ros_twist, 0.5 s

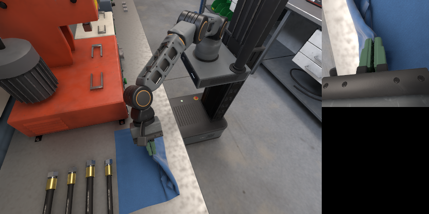R 506 531 74, -7 57 -82, 100 5 -5, 3. Camera 525 728 578, -15 -58 -80, -97 24 1

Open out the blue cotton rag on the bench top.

twist: {linear: {x: -0.006, y: 0.001, z: -0.021}, angular: {x: -0.01, y: 0.06, z: 0.04}}
gripper: {position: 0.006}
